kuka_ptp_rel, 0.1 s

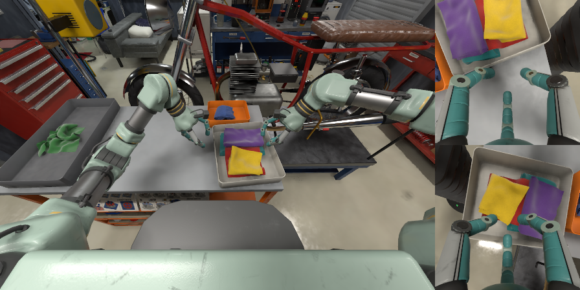R joints 95 54 -104 100 136 -74 72, 482 -210 1039, -5 48 -88, 97 -20 -17, 41, tips 0 -29 147, 24 14 147, -25 14 147. L joints 53 22 -37 104 128 -139 130, 481 66 1039, -5 -42 -91, -96 -22 15, 52, tips 0 34 147, 29 -17 146, -29 -17 147. Torso joints 459. Base. Head 0 52. Camera 102 -1 1487, 61 0 -79, 0 -100 0

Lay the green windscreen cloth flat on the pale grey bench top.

R: PTP_REL {A1 -0.31, A2 0.33, A3 0.78, A4 1.35, A5 -1.21, A6 1.01, A7 -1.53}
R: GRIP(41.2)
L: PTP_REL {A1 0.23, A2 1.79, A3 0.07, A4 1.23, A5 0.09, A6 -0.19, A7 -3.53}
L: GRIP(51.3)
